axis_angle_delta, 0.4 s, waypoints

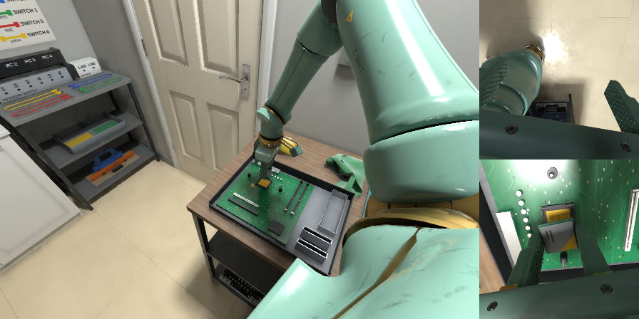R 403 -439 81, 0 0 -100, -34 94 0, 37. L 221 519 218, 1 0 -100, 100 0 1, 110. Base. Head -43 43. Camera 124 -57 566, 53 -50 -68, -68 -73 0

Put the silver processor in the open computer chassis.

right position: 0.2 0.0 -3.8; rotation: -0.02 0.02 -1.00 5.6; gripper: 3.2
left position: 0.0 0.0 0.0
base: 0.0 0.0 0.0
